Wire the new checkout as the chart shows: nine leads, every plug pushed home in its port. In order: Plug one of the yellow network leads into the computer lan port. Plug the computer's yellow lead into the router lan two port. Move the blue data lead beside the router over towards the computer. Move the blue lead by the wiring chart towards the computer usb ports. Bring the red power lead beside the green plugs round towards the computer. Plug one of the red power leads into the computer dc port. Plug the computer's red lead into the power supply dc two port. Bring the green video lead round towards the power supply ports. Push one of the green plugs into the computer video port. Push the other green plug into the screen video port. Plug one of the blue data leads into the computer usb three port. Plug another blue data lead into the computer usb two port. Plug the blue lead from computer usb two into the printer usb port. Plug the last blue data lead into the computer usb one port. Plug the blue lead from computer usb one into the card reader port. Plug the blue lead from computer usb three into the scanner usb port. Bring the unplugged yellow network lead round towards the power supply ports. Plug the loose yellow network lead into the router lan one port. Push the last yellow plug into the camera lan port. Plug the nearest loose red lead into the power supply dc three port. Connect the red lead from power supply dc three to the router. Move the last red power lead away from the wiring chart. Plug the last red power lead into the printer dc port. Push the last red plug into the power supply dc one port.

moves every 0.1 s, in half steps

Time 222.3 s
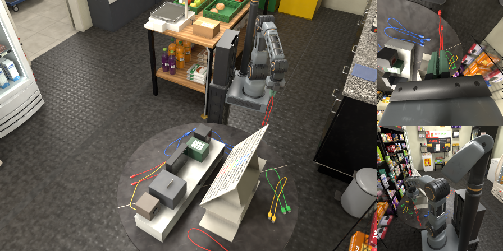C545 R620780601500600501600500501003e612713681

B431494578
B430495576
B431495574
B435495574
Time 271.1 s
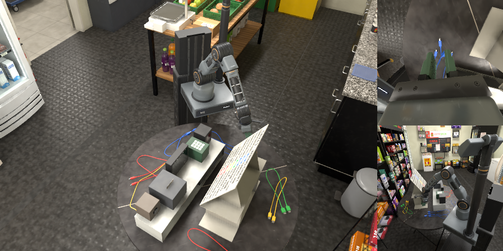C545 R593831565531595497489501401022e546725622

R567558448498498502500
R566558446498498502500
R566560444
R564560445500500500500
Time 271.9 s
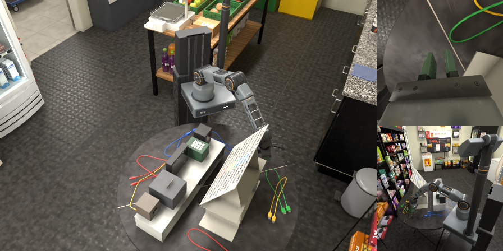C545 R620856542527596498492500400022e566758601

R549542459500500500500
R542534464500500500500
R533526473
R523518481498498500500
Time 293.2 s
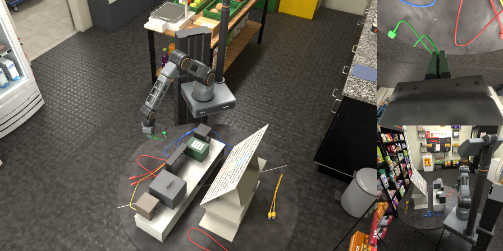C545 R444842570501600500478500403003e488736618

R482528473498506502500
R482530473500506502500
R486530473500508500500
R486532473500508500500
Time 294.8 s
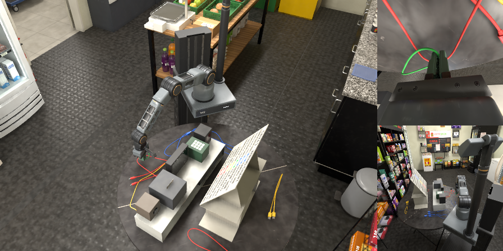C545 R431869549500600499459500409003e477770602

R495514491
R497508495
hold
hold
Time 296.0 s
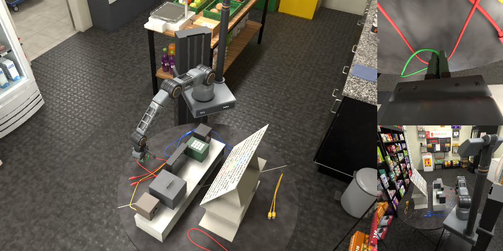C545 R431871548500600500458500409003e476772601

hold
hold
hold
hold
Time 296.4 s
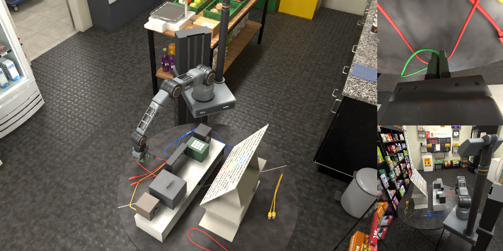C545 R431871548500600500458500409003e476772601

hold
hold
hold
hold
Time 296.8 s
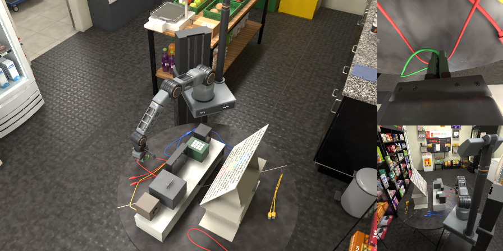C545 R431871548500600500458500409003e476772601

hold
hold
hold
hold
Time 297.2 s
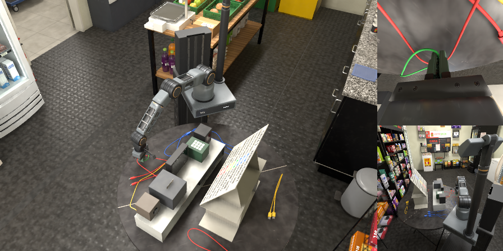C545 R431871548500600500458500409003e476772601

hold
hold
hold
hold
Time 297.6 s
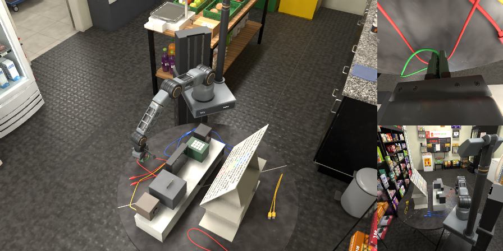C545 R431871548500600500458500409003e476772601

hold
hold
hold
hold
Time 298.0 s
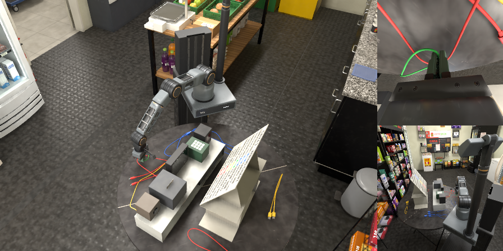C545 R431871548500600500458500409003e476772601

hold
hold
hold
hold
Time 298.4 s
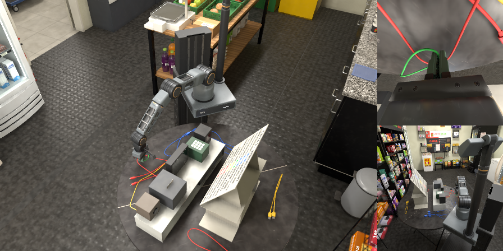C545 R431871548500600500458500409003e476772601

hold
hold
hold
hold
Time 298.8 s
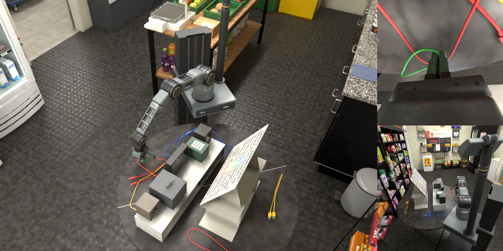C545 R431871548500600500458500409003e476772601

hold
hold
hold
hold
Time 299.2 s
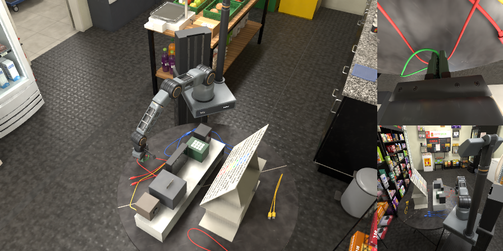C545 R431871548500600500458500409003e476772601

hold
hold
hold
hold
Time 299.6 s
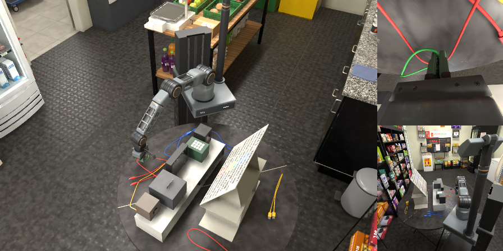C545 R431871548500600500458500409003e476772601

hold
R499492504
R499484508
R498478512500498500500
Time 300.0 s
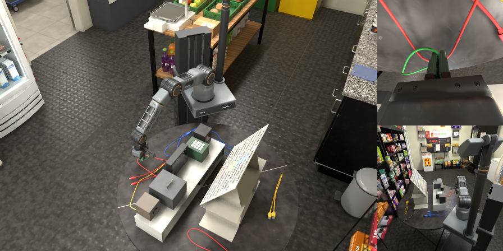C545 R431868549500600500458500409003e476771602

R500476514
R500474514500498500500
R500472512500496500500
R500472514
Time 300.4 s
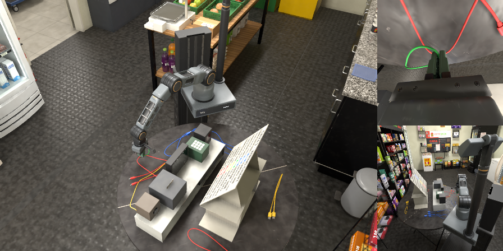C545 R431862552500600499461499408003e477764604

R500472514500498498500
R500474514500498498500
R497474516500498500500
R497472518500498500500
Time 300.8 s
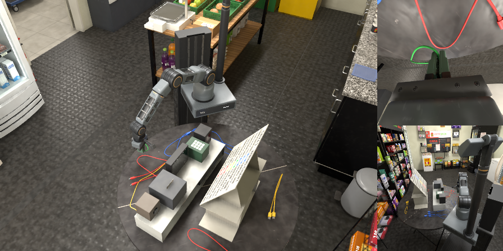C545 R430856556500600499462499407003e477758607

R499472516500498500500
R499472516502496500500
R499472516
R500472514500498500500
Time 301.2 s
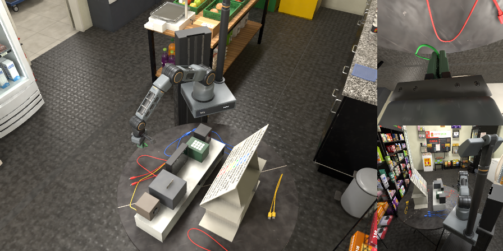C545 R430850560500600500464500407003e478753609

R502474514
R499474516500496500500
R499474518
R499474516500498500500
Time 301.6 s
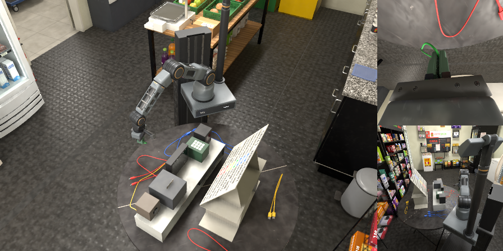C545 R430844563500600499466500406003e480748613

R499474516500496500500
R501474516
R501474516500498500500
R501476518500496500500
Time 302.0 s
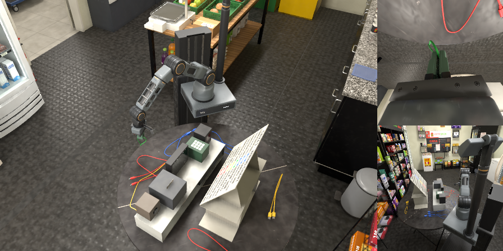C545 R430839567500600499469499405003e481743616

R499476518500496498500
R499476518500496498500
R501478520500496500500
R501476518
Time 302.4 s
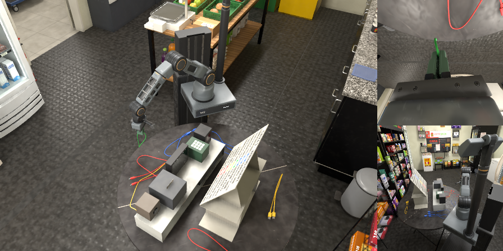C545 R430833571500600499472499404003e483738619

R501476518502496500500
R501476520
R502476523500496500500
R503474521500496500500
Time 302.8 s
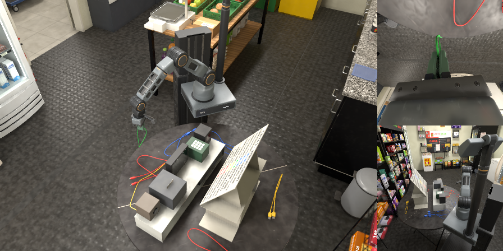C545 R431828576500600499474499403003e485734623

R501474518500496500500
R501474518500496500500
R501472518500496500500
R501472516500496498500
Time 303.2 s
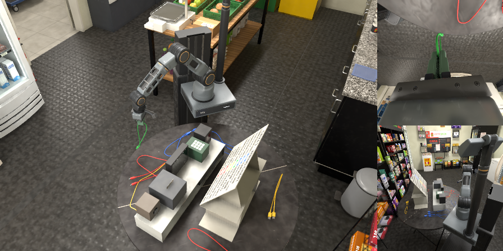C545 R431822580500600499477499403003e487730627

R502472514500496498500
R502472512500496500500
R502472511500496500500
R502472511502496500500
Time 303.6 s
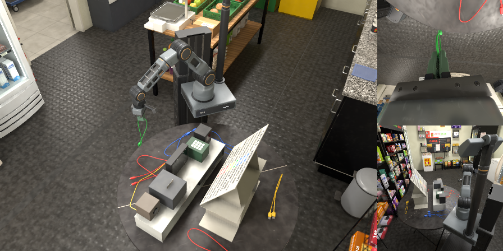C545 R431816583501600499481499402003e490727630

R505472509502496500500
R507472507500496500500
R505472507500496500500
R505470507500494500500
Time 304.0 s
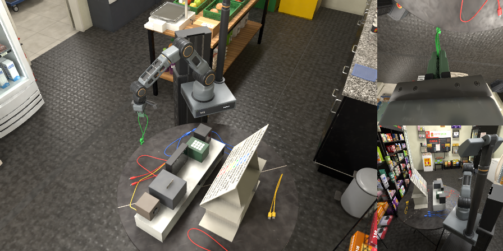C545 R433809584500600500484500401003e492725632

R505470505
R505470505500496500500
R506470503500494500500
R506470503
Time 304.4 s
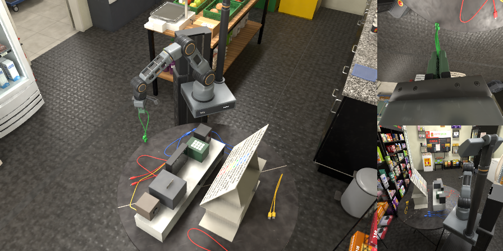C545 R434803585500600500488500401003e495723635

R506468503500496500500
R505468505500494500500
R505470505
R509474506500496500500
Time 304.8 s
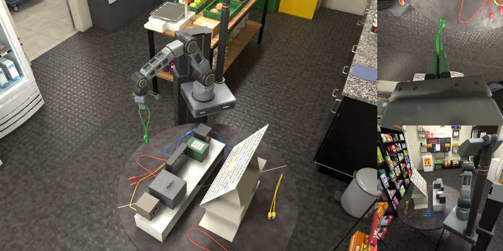C545 R435796586500600499491499400003e498721637

R513480506500494500500
R517486507
R517490507500496498500
R514492504
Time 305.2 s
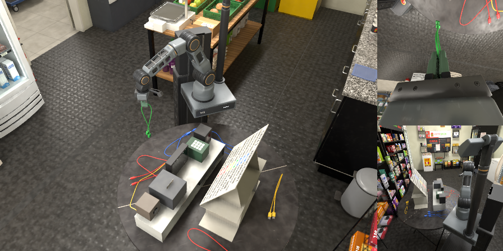C545 R439793588501600499494499400003e501719639

R512496504500498500500
hold
hold
hold
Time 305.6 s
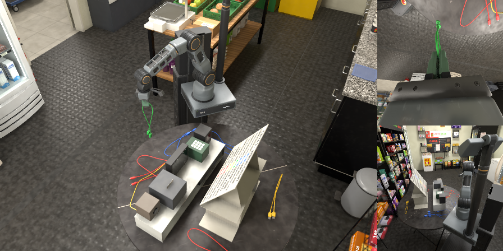C545 R440793588500600499495500400003e502718640

hold
hold
hold
R504500501
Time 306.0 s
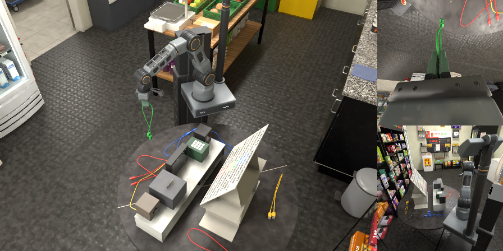C545 R440793588500600499495499400003e502718640

R508500501500498500500
R510500504
R510500504500498500500
R510500504500498500500
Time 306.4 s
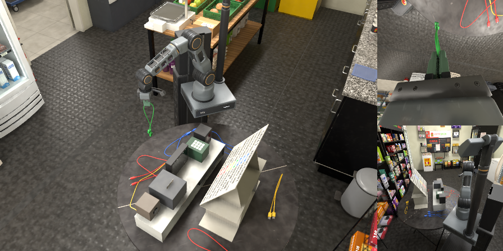C545 R442793589500600499497499400003e504718641

R512500504500498500500
R512500504500498500500
R512500504500498500500
R512500504500498500500
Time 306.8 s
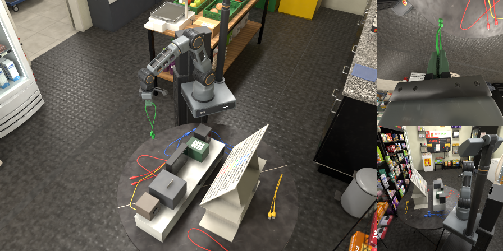C545 R445793589500600499498499400003e506717642

R512500504500496500500
R512500504
R512500504500498500500
R514502504
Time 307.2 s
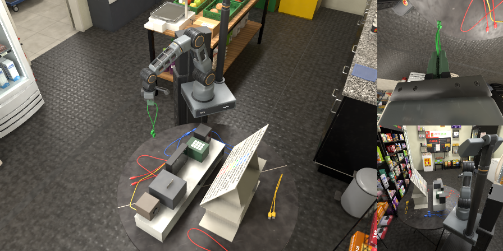C545 R447793590500600499500499400003e508716643

R514502504500498500500
R514500504
R514500504500498498500
R512502504500496498500
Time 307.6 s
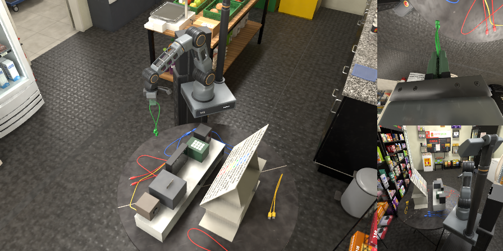C545 R450793591501600499502499400003e510715645

R510502504
R512500504500498500500
R511498506
R512498504500498500500
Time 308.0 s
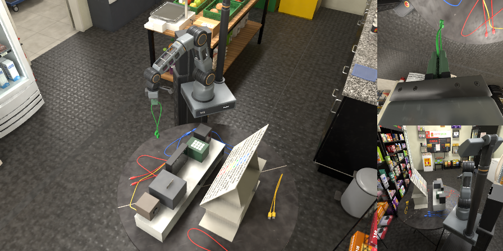C545 R453793592501600499503499400003e511715646

R512500504500496500500
R512500504
R512500502500498500500
R512500502
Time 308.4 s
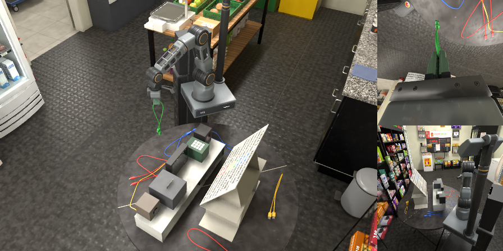C545 R455793593501600499506499400003e513714647

R512502504500498500500
R514502504500496500500
R512500504
R512500504
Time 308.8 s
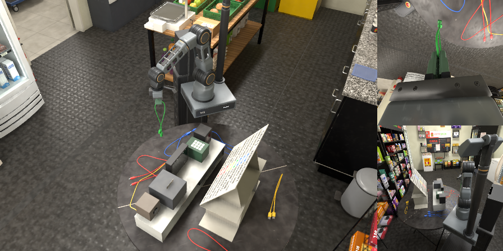C545 R458794594501600499508499400003e515714649

R509500506500498500500
R508500503
R508500501
R506500501
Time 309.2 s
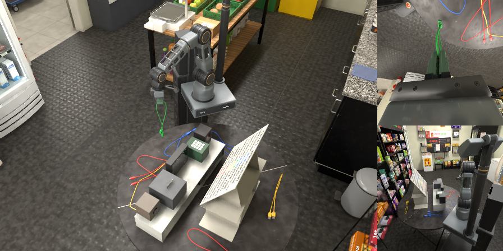C545 R460794594500600499508499400003e516713650

R506500501500498500500
hold
hold
hold
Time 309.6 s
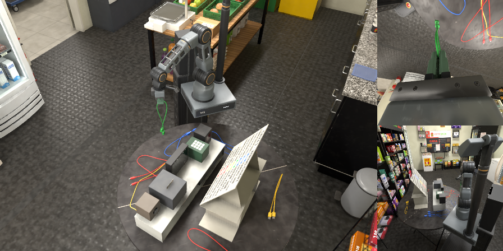C545 R460794594500600499509499400003e517713650

hold
hold
hold
hold
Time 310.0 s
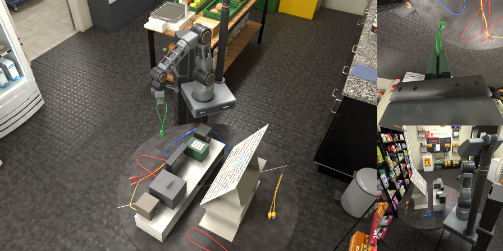C545 R460794594500600499509499400003e517713650

hold
hold
hold
hold
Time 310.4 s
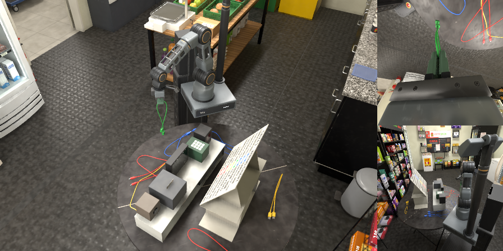C545 R460794594500600499509499400003e517713650

hold
hold
hold
hold
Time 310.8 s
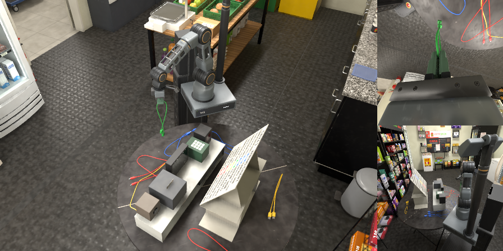C545 R460794594500600499509499400003e517713650

hold
hold
hold
hold
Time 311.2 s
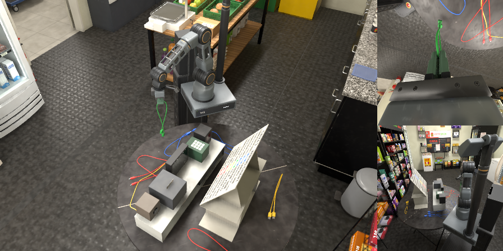C545 R460794594500600499509499400003e517713650

hold
hold
hold
hold
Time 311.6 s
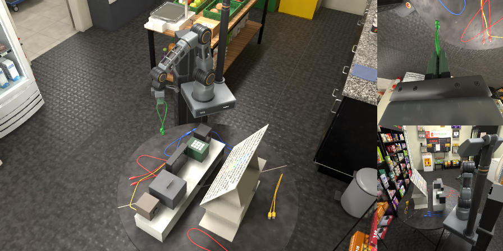C545 R460794594500600499509499400003e517713650

hold
hold
hold
hold
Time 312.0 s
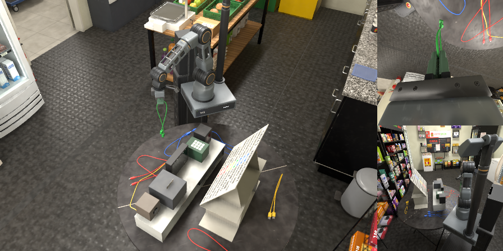C545 R460794594500600499509499400003e517713650

hold
hold
hold
hold
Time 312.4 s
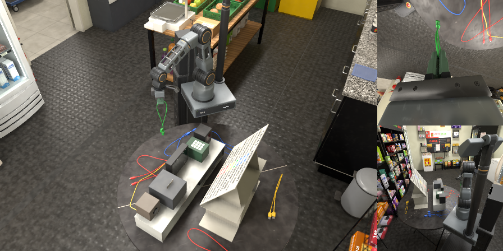C545 R460794594500600499509499400003e517713650

hold
hold
hold
hold
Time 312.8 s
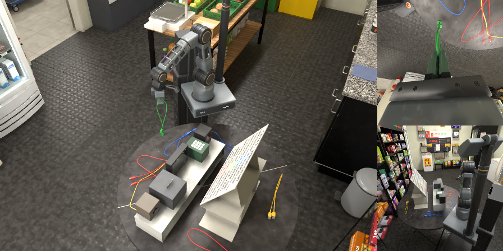C545 R460794594500600499509499400003e517713650

hold
hold
hold
hold
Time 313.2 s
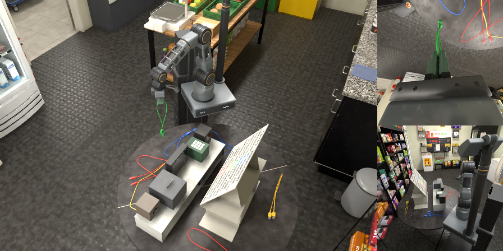C545 R460794594500600499509499400003e517713650

hold
hold
hold
hold
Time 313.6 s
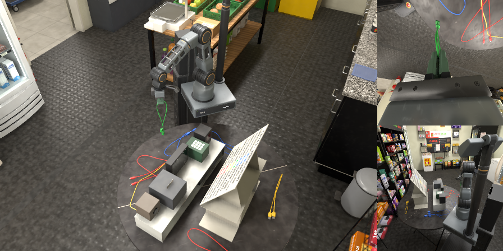C545 R460794594500600499509499400003e517713650

hold
hold
hold
hold
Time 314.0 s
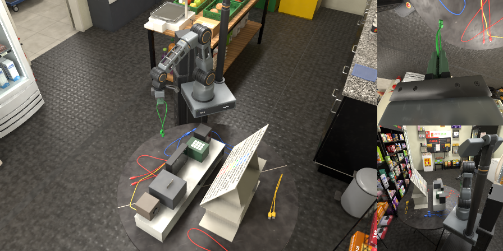C545 R460794594500600499509499400003e517713650

hold
R498502502500502500500
R497504504502504500500
R499508504502504500500
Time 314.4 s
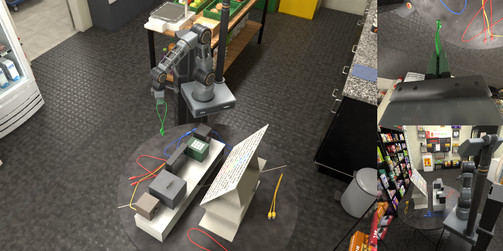C545 R460794595500600500507500400003e516713650

R499510504500506500500
R497512506500506500500
R497512508500506500500
R497512508500508500500
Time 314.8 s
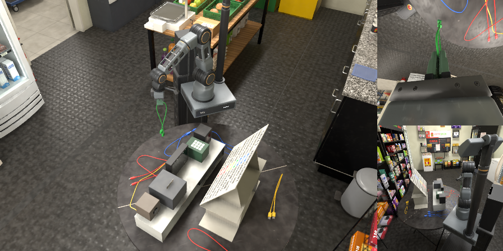C545 R459797596500600500503500400003e516713650

R497512508500508500500
R497512508500508500500
R497512506500506502500
R497512506500506502500
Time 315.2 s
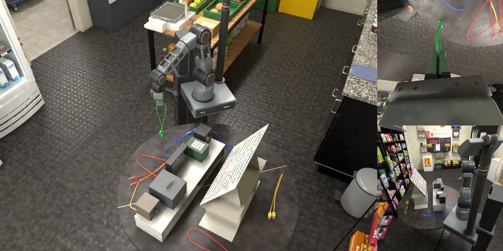C545 R459800598500600500497500400003e515714650

R497512508500508500500
R497514508500508500500
R497514506500506500500
R496512501500506500500
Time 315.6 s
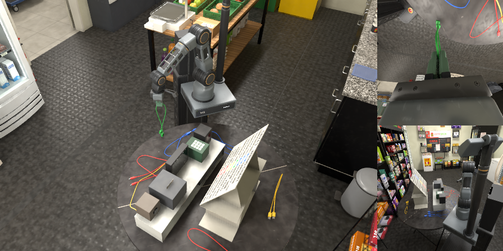C545 R458803599500600500492500400003e515714649

R494512499500506500500
R494514497500506500500
R495512495500506500500
R493510493500506500500
